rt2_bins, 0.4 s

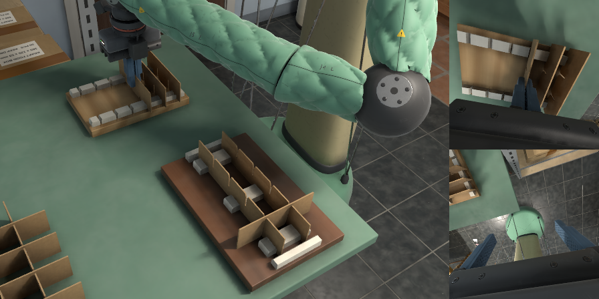R 420 -82 239, 0 0 -100, 0 -100 0, 110. L 590 152 52, 0 0 -100, -100 -5 0, 1. Camera 887 974 696, -39 -60 -70, -87 50 6

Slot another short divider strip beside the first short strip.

0 128 128 128 128 128 128 0 128 127 131 128 128 128 255
